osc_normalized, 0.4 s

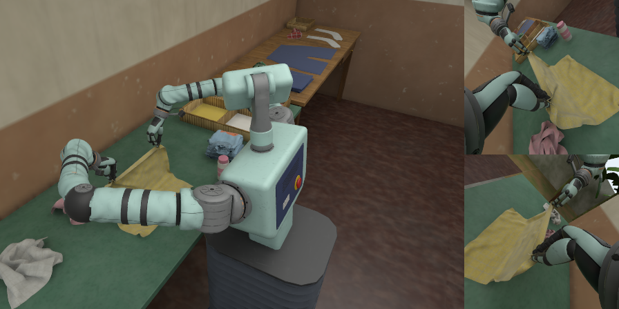R 549 -123 214, -1 0 -100, 16 99 0, 0, tips 14 34 105, 18 43 106, 3 37 104. L 552 129 214, -1 0 -100, -8 100 0, 0, tips 10 -35 105, 18 -40 105, 3 -40 105. Base. Camera -245 737 1016, 37 -71 -60, -88 -47 2

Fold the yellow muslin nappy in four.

[0.175, -0.008, -0.166, 0.000, 0.000, 0.000, 0.99, 0.000, 0.000, 0.000, 0.000, 0.000, 0.000, 0.000, 0.000, 0.000, 0.180, -0.007, -0.166, 0.000, 0.000, 0.000, 1.00, 0.000, 0.000, 0.000, 0.000, 0.000, 0.000, 0.000, 0.000, 0.000, 0.000, 0.000, 0.000]
